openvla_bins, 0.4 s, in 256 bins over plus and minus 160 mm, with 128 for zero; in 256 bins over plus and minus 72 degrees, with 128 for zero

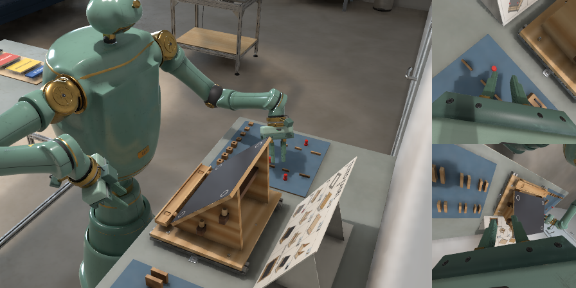R -227 130 1081, 42 50 75, -21 -75 62, 32. L 224 54 1631, 6 99 9, -98 8 -16, 28. Base. Camera 1037, 2 -82 -56

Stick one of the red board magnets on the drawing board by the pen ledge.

128 128 128 128 128 128 74 151 144 130 128 128 128 66 128 128 128
